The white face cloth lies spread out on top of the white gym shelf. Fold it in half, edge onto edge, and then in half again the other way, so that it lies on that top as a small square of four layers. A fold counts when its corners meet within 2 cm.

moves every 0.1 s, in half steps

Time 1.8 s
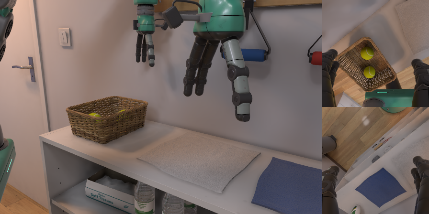C516 R524522349500600500470500595126t500425646i512574647m488574647e464436340 L491519475500600500530500405126t500575645i512426647m488426647e433439455

Lt500499500i500501500m500501500
R502502502500502500500t500506500i500494500m500494500 L499504494500502500500t500494500i500506500m500506500
R502506509500508500500t500512500i500489500m500489500 L501508486500508500500t500488500i500512500m500512500
R504514517500516500500i500489500m500489500 L502516470500516500500t500488500i500512500m500512500
R508522528500524498500t500510499i500490499m500490499 L504524454500524500500t500490500i500511500m500511500
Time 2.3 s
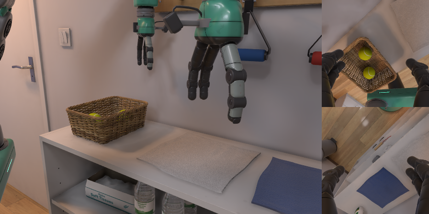C516 R524524351500600500476500597112t500435646i512564647m488564647e464437342 L492521472500600500524500403111t500565646i512437647m488437647e433440453

R512530537502532498500t500507500i500489500m500489500 L508532436500532498500t500493500i500511500m500511500
R515536546502540498500t500506500i500489500m500489500 L509538422500540498500t500495500i500511500m500511500
R516540550500544500500t500505500i500488500m500488500 L507544413502544500500t500495500i500511500m500511500
R515540552502546500500t500506500i500489500m500489500 L509544414502544500500t500494500i500511500m500511500
R515542552502546498500t500507500i500489500m500489500 L507544413500546500500t500493500i500511500m500511500
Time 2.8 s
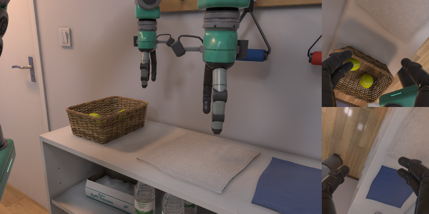C516 R528533363500600500513500599087t500444646i512548647m488548647e470442353 L494532451500600502487502401087t500556646i512452647m488452647e435442439

R515542552502546498500t500508500i500488500m500488500 L507546411500546500500t500492500i500511500m500511500
R516542550502542498500t500509500i500489500m500489500 L509546414500544498500t500491500i500510500m500510500
R514544548502540498500t500509500i500495500m500495500 L508548418500542498500t500491500i500505500m500505500
R511548543502536498500t500509500i500496500m500496500 L508550428498536500500t500491500i500504500m500504500
R511554535502530498500t500509500 L505556440498528500500t500492500
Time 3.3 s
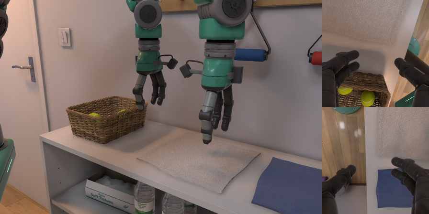C516 R532547378501600501553498585061t500458646i512536647m488536647e475450364 L496547427501600502447502415061t500542646i512464647m488464647e439448426

R509558526502522498500t500500499 L502560453500520500500t500500499
R506564522502514498500t500509499i500491499m500491499 L503564466500514498500t500491498i500509498m500509498
R503566515500508498500t500503500i500499500m500499500 L502566474500510500500t500497500i500501500m500501500
R503566513500508498500t500507499i500496499m500496499 L501568476498508500500t500494499i500504499m500504499
R501560513502508500500t500501500i500504500m500504500 L500562480498506500500t500499501i500497501m500497501
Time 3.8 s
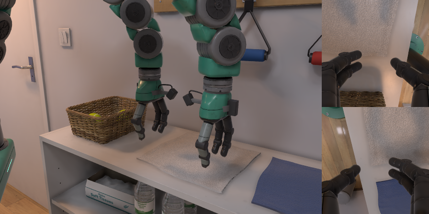C516 R534565383501600502563498578049t500465645i512531646m488531646e480460369 L497565418501600502437502422050t500535645i512468646m488468646e445456419

R504552511i500503500m500503500 L501552484500506498500
R503538507500504498500 L503536486
R501526504 L500524490500502500500i500498500m500498500
R501512504 L501512496
R502504502
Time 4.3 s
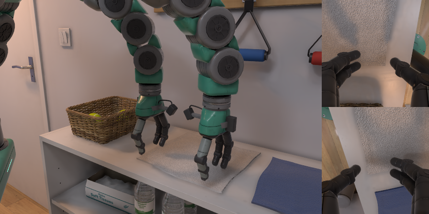C516 R534573384502600502565497576052t500465645i512534646m488534646e483465372 L497573416501600502435503424052t500535646i512466647m488466647e449461417

R500500500 L500500500
hold
hold
R500506500 L500506500
R500516498 L498514498
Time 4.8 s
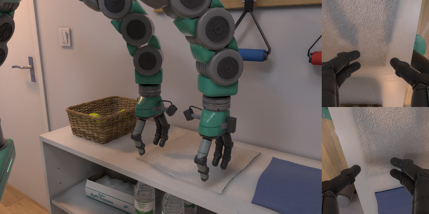C516 R534574384502600502565497576052t500465645i512534646m488534646e483465372 L497573416501600502435503424053t500535646i512465647m488465647e449462417

R500524498 L499516496500500498500
R500520498 L498512498
R498512498500498502500 L498512498
R498508498 L498512498
R498506498 L498508498
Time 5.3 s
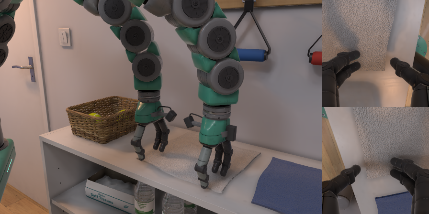C516 R534578384501600502564497577052t500465645i512534646m488534646e486468372 L497577415502600503436503424053t500535646i512465647m488465647e449464415

L498502500
R500498500
R500500500
L500504500
R500502500
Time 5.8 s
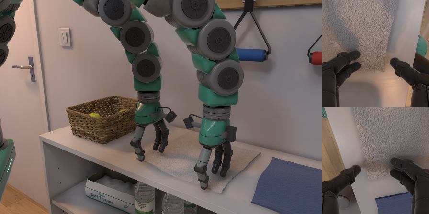C516 R534578384501600502564497577052t500465645i512534646m488534646e486468372 L497577415502600503435503424053t500535646i512465647m488465647e449464415

hold
R500502500
L500502500
R500502500 L500504500
L500504500
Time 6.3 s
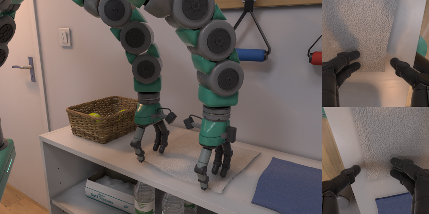C516 R534578384501600502564497577052t500465645i512534646m488534646e486468372 L497578415502600503435503424053t500535646i512465647m488465647e450464415

R500502500
L500502500
R500502500 L500502500
L500502500
hold
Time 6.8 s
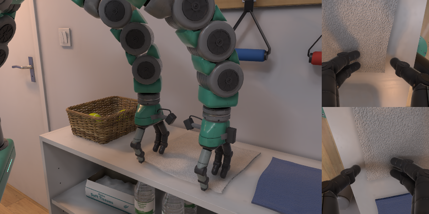C516 R534579384501600502564497577052t500465645i512534646m488534646e486468372 L497578415502600503435503424053t500535646i512465647m488465647e450465415

hold
hold
R500502500 L500502500
hold
L500502500
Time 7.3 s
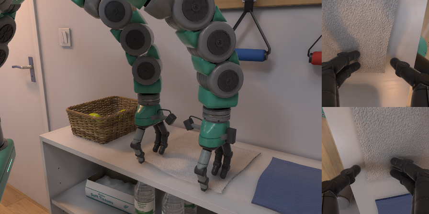C516 R534579384501600502564497577052t500465645i512534646m488534646e486469372 L497579415502600503435503424053t500535646i512465647m488465647e450465415

R500502500 L500502500
L500504500
hold
R500502500
hold
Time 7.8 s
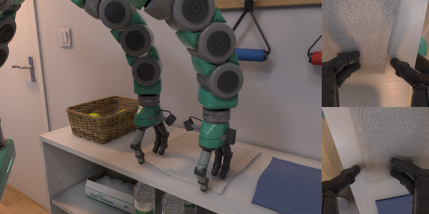C516 R534580384501600502564498577052t500465645i512534646m488534646e486469372 L497579415502600503435503424053t500535646i512465647m488465647e450465415

L500502500
hold
hold
hold
hold
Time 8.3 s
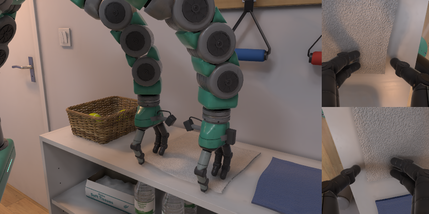C516 R534580384501600502564497577052t500465645i512534646m488534646e486469372 L497579415502600503435503424053t500535646i512465647m488465647e450465415

R500502500 L500502500
hold
R500502500 L500502500
hold
R500502500 L500502500
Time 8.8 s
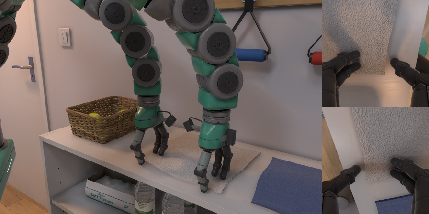C516 R534580384501600502564497577052t500465645i512534646m488534646e486469372 L497580415502600503435503424053t500535646i512465647m488465647e450465415

hold
R500502500 L500504500
hold
hold
Rt500503500i500497500m500497500 Lt500496500i500503500m500503500
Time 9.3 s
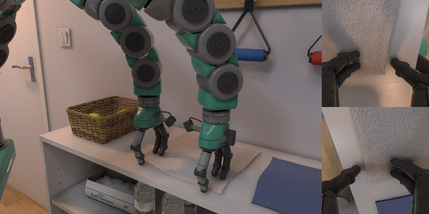C516 R534580384501600502564497577052t500465645i512534646m488534646e486469372 L497580415502600503435504424053t500535646i512465647m488465647e451466415

Rt500505500i500495500m500495500 Lt500495500i500505500m500505500
Lt500495500
Rt500505500i500495500m500495500 Lt500494500i500505500m500505500
R500502500500500500500t500504500i500495500m500495500 Lt500494500i500505500m500505500
Rt500504500i500495500m500495500 Lt500494500i500505500m500505500
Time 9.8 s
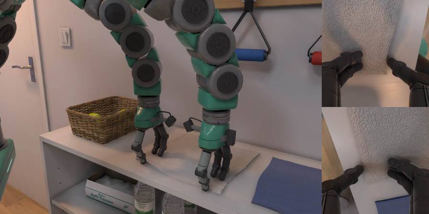C516 R534580384502600503564497577040t500472645i512529646m488529646e486469372 L497580415502600503435504424040t500528646i512471647m488471647e451466415

Rt500504500i500495500m500495500 Lt500494500i500505500m500505500
Rt500504500i500495500m500495500 Lt500494500i500505500m500505500
Rt500504500i500495500m500495500 Lt500494500i500505500m500505500
Rt500504500i500495500m500495500 Lt500494500i500505500m500505500
Rt500504500i500496500m500496500 Lt500494500i500505500m500505500
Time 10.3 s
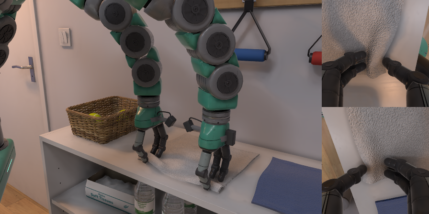C516 R534580384502600503564497577028t500477645i512522646m488522646e486469372 L497580415502600503435504424026t500520646i512477646m488477646e451466415

Rt500504500i500496500m500496500 Lt500494499i500505500m500505500
Rt500504500i500496500m500496500 L500502500t500494499i500505500m500505500
Rt500504500i500496500m500496500 Lt500494500i500505500m500505500
Rt500504500i500496500m500496500 Li500505500m500505500
Rt500504500i500496500m500496500 Lt500496500i500505500m500504500
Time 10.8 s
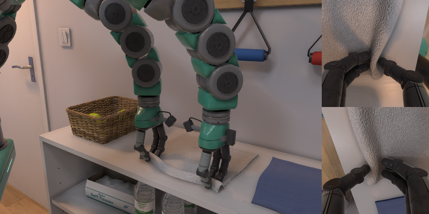C516 R534580384502600503564497577017t500483645i512517646m488517646e486469372 L497580415502600503435504424011t500512646i512484646m488484646e451466415

Rt500504500i500496500m500496500 Lt500495500i500504500m500504500
Rt500504500i500496500m500496500 Lt500495500i500504500m500504500
Rt500504500i500496500m500496500 Lt500495500i500504500m500504500
Rt500504500i500496500m500496500 Lt500495500i500504500m500504500
Rt500504500m500496500 Lt500494499i500505500m500505500
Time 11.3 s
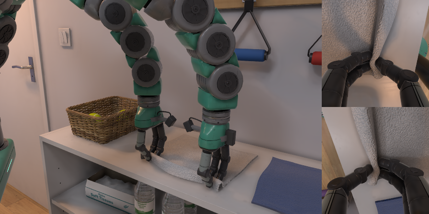C516 R534580384502600503564497577007t500489645i512512646m488512646e486469372 L497580415502600503435504424003t500507646i512487647m488487647e451465415

Rt500504500i500496500m500496500 Lt500494499i500505500
Rt500504500m500496500 Lt500498499i500506500m500506500
Rt500505500i500496500m500496500 Lt500490495i500507497m500507497
Rt500506500i500496500m500495500 Lt500477487i500517492m500517492
Rt500504499i500495500 Lt500466477i500525486m500526486
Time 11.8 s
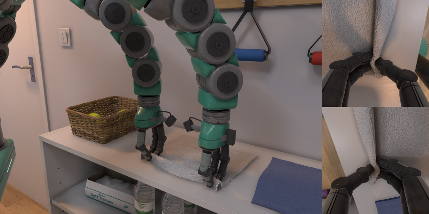C516 R534580384502600503564497577002t500491647i512511647m488510647e486469372 L497580415503600503436504424000t500506646i512489647m488489647e450465415

Rt500501499i500494500m500497500 Lt500465475i500527485m500527485
Ri500496499m500499499 Lm500527486
Rt500517492i500489495m500488495
Rt500530483i500480489m500479489
Rt500537476i500474485m500473485
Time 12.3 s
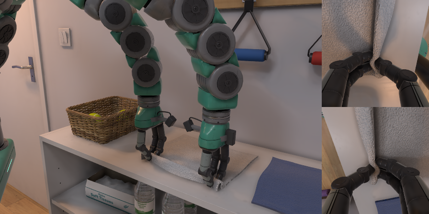C516 R534580384502600503564497577000t500492646i512508647m488508646e486469372 L497580415502600503435504424000t500505646i512489646m488489646e451466415

Rt500535476
R500502498
R499498496 L497498497
R495494493 L493492494
R490484488 L490484490
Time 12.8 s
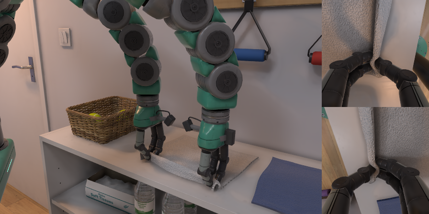C516 R533579383501600502564497577000t500493646i512508646m488508646e486468371 L496579414502600503436504424000t500505646i512489646m488490646e450465415

R487474483 L487476483498498500500
R484468480 L484468480
R484464478i500475486 L482462480500500502500
R486460481 L484458480
R487458485500500500500 L487458485
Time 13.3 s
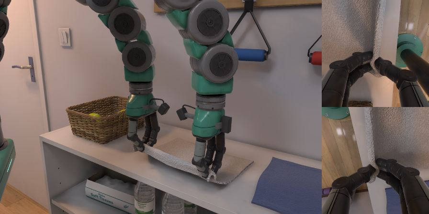C516 R529569377502600503564497577000t500493646i512508646m488508646e480461367 L492569409502600502436503423000t500505646i512489646m488490646e443459411

R495458495 L497460497
R507462508 L506464510
R520470523498500502500 L517472524
R530480533 L527480535498500502500
R529490535497500503500 L531488535497500503500
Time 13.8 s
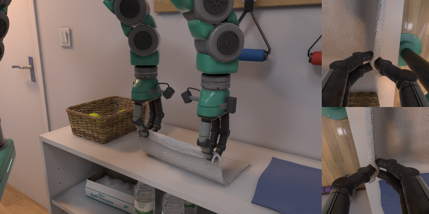C516 R533561382501600501564498577000t500493646i512508646m488508646e479458369 L496561414501600501436502423000t500505646i512490646m488490646e442455415

R530492533 L528494533497500503500
R521498525498500502500 L519500527
R513502515 L513498517
R507500508
R502500500
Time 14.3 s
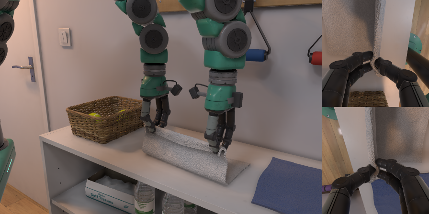C516 R537560387500600500564500577000t500493646i512508646m488507646e483461372 L500561418500600500436500423000t500505646i512490646m488490646e447456421

hold
hold
hold
L502500500
hold
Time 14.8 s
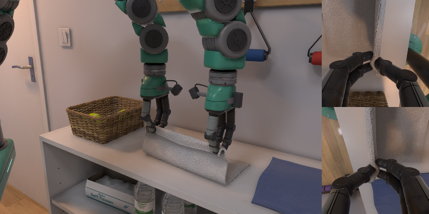C516 R537560387501600500564500577000t500493646i512508646m488507646e483461372 L500561418500600500436500423000t500505646i512490646m488490646e447456421

hold
hold
hold
hold
hold
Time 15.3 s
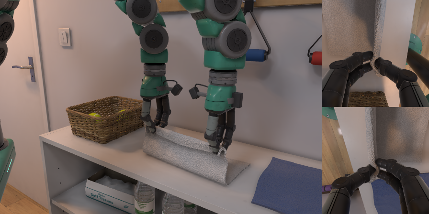C516 R537560387501600500564500577000t500493646i512508646m488507646e483461372 L500561418500600500436500423000t500505646i512490646m488490646e447456421

hold
R505502507 L503502507
R511506515 L509506514
R519512527 L517510524
R526516539 L523516534
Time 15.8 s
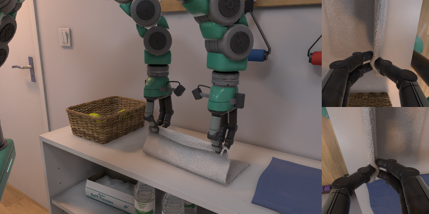C516 R540562391500600500564500577000t500493646i512508646m488507646e485463374 L503562422500600500436500423000t500505646i512490646m488490646e449457423

R531522546 L526522540
R531528544502498500500 L528528543
R528534539 L526534539
R527536535 L524538532
R521538525 L519536525
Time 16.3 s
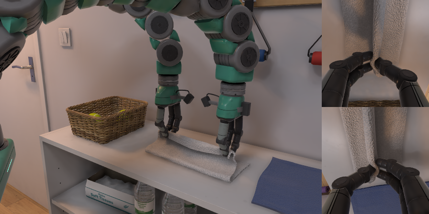C516 R548570402500600500564500577000t500493646i512508646m488507646e495473380 L510570432500600500436500423000t500505646i512490646m488490646e457464430

R515534516 L513534517
R510526510 L506526511
R505516507500500500500 L503516507
R502508502
L500502500498498500500
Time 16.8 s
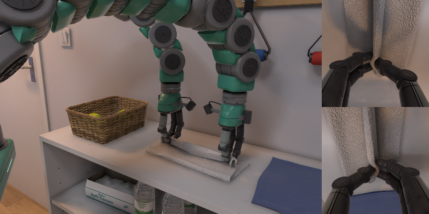C516 R549575404500600500564500577000t500493646i512508646m488507646e498478381 L511575434500600500436500423000t500505646i512490646m488490646e460468432

hold
L500500500500500500500
Rt500533477m500476486 Lt500467477i500526487m500525487
Rt500520487i500487493m500487493 Lt500480486i500515492m500515492
Rt500491498i500511500m500511500 Lt500507497i500493499m500493499
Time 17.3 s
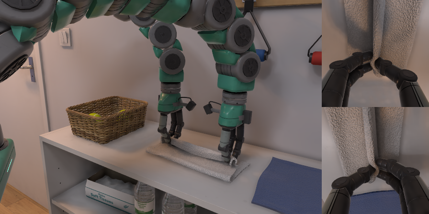C516 R550575404500600500564500577000t500493646i512509646m488508646e498478381 L511575434500600500436500423000t500506646i512489646m488489646e461468433

Rt500471500i500527501m500527501 Lt500527499i500478500m500478500
Rt500467500i500531501m500531501 Lt500531500i500474501m500475501
Rt500472500i500525500m500526500 L500498500t500528501i500478501m500478501
Rt500488500i500511500m500512500 Lt500512500i500490500m500490500
Rt500498500i500503500m500503500 L500500500t500503500i500498500m500497500
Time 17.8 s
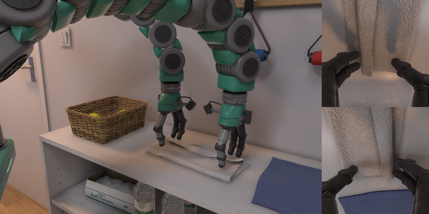C516 R550575404500600500564500577061t500460645i512538647m488538646e498478381 L511575434500600500436500423055t500537645i512465647m488465646e460468433

Lt500499500
Ri500499500 Lm500501500
hold
R503500503 L502500502
R507500508 L507502508
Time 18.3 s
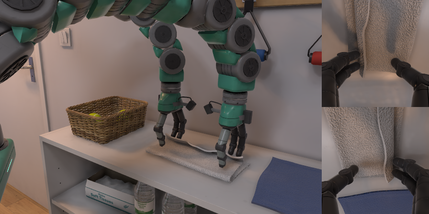C516 R550575404500600500564500577060t500461645i512538647m488538647e498478381 L512575435500600500436500423054t500536645i512465647m488465646e461468433

R510502512 L511502515
R515504518 L514504519
R520504523502500498500 L520502523502500498500
R523502526505500497500 L524502524503500497500
R525500528505500495500 L523502526505500495500
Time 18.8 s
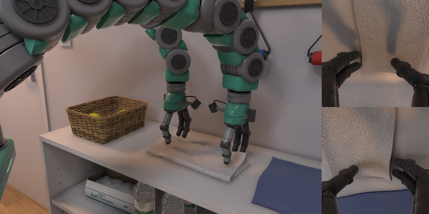C516 R555576410501600502564498577060t500461645i512538647m488538647e502481382 L517576441501600501436502423054t500536645i512466647m488465646e463470436

R522500529508500493500 L522500529508500493500
R519494525510500492500 L519492527508500493500
R516484520510500492500 L514484519510500492500
R508470510508498493500 L504470509510500492500
R500460498506494493500 L490456498508500493500
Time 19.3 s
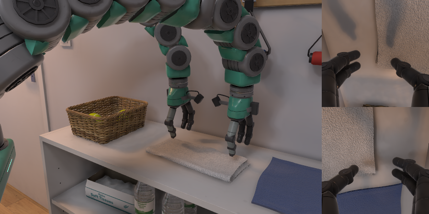C516 R559572416507599508563489577060t500461645i512538647m488538647e502481382 L520572446507599508437511423054t500536645i512466647m488465646e462469435

R494458490503482495500 L468448489
R492462488501472496500 L447448482502500498500
R493470486498462498500 L431450479
R491478484494454499500 L419452476
R491482484494452501500 L415454477
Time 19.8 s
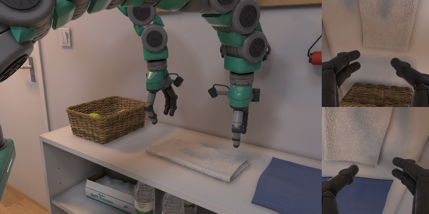C516 R557563412507599510533488594060t500461645i512538647m488538647e498473379 L503557441510599511437515424054t500536645i512466647m488465646e445455429

R493482486494452501500 L413452477499500504500
R493484484494452499500 L413454477497500505500
R491484484494450499500 L411454477e419458495
R491484484496450501500 L411456477e417460494
R491488484496450501500 L413458475e418464490
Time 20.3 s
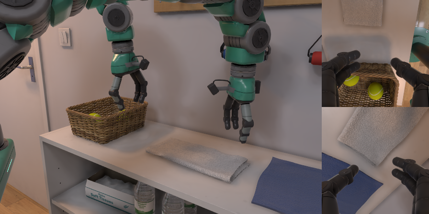C516 R554558407503600508487492599060t500461645i512538647m488538647e498470377 L479545434510599509437513423054t500536645i512466647m488465646e422443425

R491500484496450501500 L413464477497500505500e419470488
R491512484496446501500 L415470477e423476487
R491522484496444501500 L417476478e423480489
R491528484498444502500 L417482476
R491528484498446502500 L423482477499500504500
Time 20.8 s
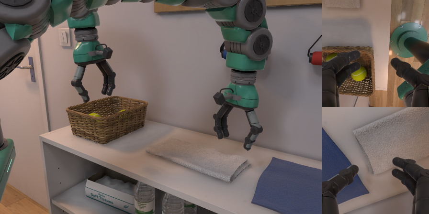C516 R552562403499600505444495583060t500461645i512538647m488538647e498471376 L458539429509599508437512423054t500536645i512466647m488465646e398437421

R493526484498452502500 L432486483
R494518489498466502500 L450490487
R495512493500478502500 L467494491
L485496495497500503500
R498504500500498500500
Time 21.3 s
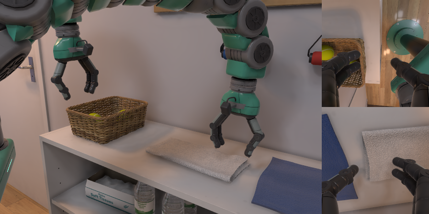C516 R551566401496600504423495564060t500461645i512538647m488538647e500473375 L446537426507600507437510423054t500536645i512466647m488465646e387435420

R500502500
R500500500 L500500500
R500500500
R500506502
R500514502500498502500
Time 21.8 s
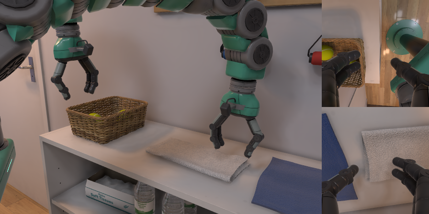C516 R551567401496600504423495564060t500461645i512538647m488538647e499473376 L446537426507600507437509423054t500536645i512466647m488465646e387435420

R502526502
R503534505502498500500
R501538504502498500500
R500536502
R500528502
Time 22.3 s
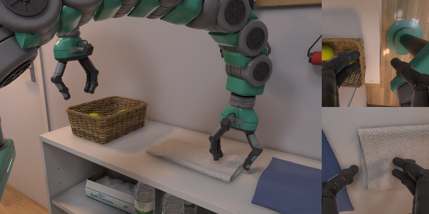C516 R551577402494600504422493562060t500461645i512538647m488538647e502479377 L446537426507600507437509423054t500536645i512466647m488465646e387435420

R502520502500500500500
R502514500
R500508500
R500504500
hold
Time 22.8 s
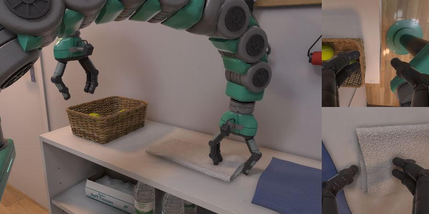C516 R551580402494600504422493562060t500461645i512538647m488538647e503481377 L446537426507600507437509423054t500536645i512466647m488465646e387435420

hold
Rt500503500i500497500m500497500
Rt500505500i500495500m500495500
hold
Rt500505500i500495500m500495500
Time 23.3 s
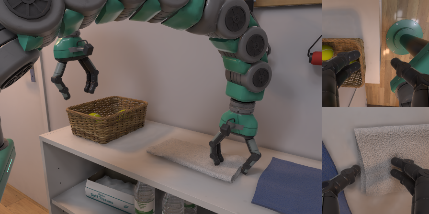C516 R551580402494600504422493562053t500465645i512535647m488535647e503481377 L446537426507600507437509423054t500536645i512466647m488465646e387435420

Rt500505500i500495500m500495500
Rt500505500i500495500m500495500
Rt500505500i500495500m500495500
Rt500505500i500494500m500494500
Rt500505500i500494500m500494500
